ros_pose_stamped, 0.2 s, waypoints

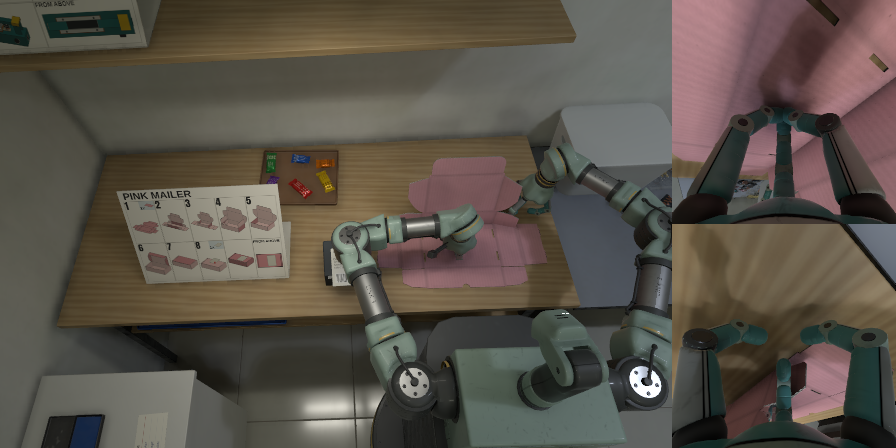R 597 -197 23, 1 14 -99, -100 -9 -2, 41, tips 0 -28 133, 24 14 133, -25 14 132. L 475 15 17, 20 -14 -97, 51 86 -2, 0, tips 0 5 145, 4 -4 145, -5 -3 147. Base. Camera -113 335 1192, 50 2 -86, -2 -100 -4
right_pose: {position: {x: 0.5968, y: -0.1972, z: 0.0234}, orientation: {x: -0.738, y: 0.671, z: 0.044, w: 0.054}}
right_gripper: {position: 0.0406}
right_thumb: {thumb_x: 0.0000, thumb_y: -0.0284, thumb_z: 0.1326}
right_index: {index_x: 0.0245, index_y: 0.0139, index_z: 0.1328}
right_middle: {middle_x: -0.0248, middle_y: 0.0139, middle_z: 0.1324}
left_pose: {position: {x: 0.4752, y: 0.0146, z: 0.0166}, orientation: {x: 0.263, y: 0.957, z: -0.044, w: 0.115}}
left_gripper: {position: 0.0000}
left_thumb: {thumb_x: 0.0000, thumb_y: 0.0046, thumb_z: 0.1448}
left_index: {index_x: 0.0040, index_y: -0.0038, index_z: 0.1450}
left_middle: {middle_x: -0.0055, middle_y: -0.0033, middle_z: 0.1467}
base: {forward: 0.0000, left: 0.0000, turn_left: 0.000}

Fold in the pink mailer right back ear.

right_pose: {position: {x: 0.5515, y: -0.1953, z: 0.0231}, orientation: {x: -0.633, y: 0.771, z: 0.051, w: 0.044}}
right_thumb: {thumb_x: 0.0000, thumb_y: -0.0287, thumb_z: 0.1331}
right_index: {index_x: 0.0242, index_y: 0.0131, index_z: 0.1326}
right_middle: {middle_x: -0.0243, middle_y: 0.0147, middle_z: 0.1322}
left_pose: {position: {x: 0.4716, y: 0.0133, z: -0.0019}, orientation: {x: 0.264, y: 0.958, z: -0.045, w: 0.103}}
left_gripper: {position: 0.0454}
left_thumb: {thumb_x: 0.0000, thumb_y: -0.0242, thumb_z: 0.1238}
left_index: {index_x: -0.0288, index_y: 0.0170, index_z: 0.1121}
left_middle: {middle_x: 0.0310, middle_y: 0.0175, middle_z: 0.1093}
